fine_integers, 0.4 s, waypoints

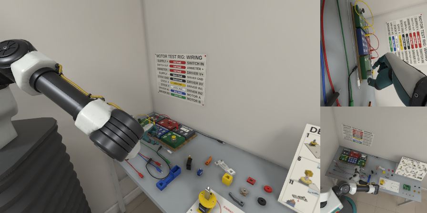R 225 -536 86, 5 -68 -73, 95 -20 26, 19, tips 15 24 124, 15 71 126, 6 44 74, -10 40 66, -21 39 59. Base. Camera -459 -511 580, 91 -7 -41, -11 -99 -7
22454,-53573,8649,19785,14535,-5088,1877,1455,2363,12393,1488,7115,12588,639,4367,7412,-988,4047,6604,-2147,3950,5931,0,0,0

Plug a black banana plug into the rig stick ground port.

23569,-54065,7896,14300,17905,-4906,1898,1449,2369,12388,1546,7115,12553,632,4367,7331,-996,4046,6531,-2127,3952,5936,9,3,1
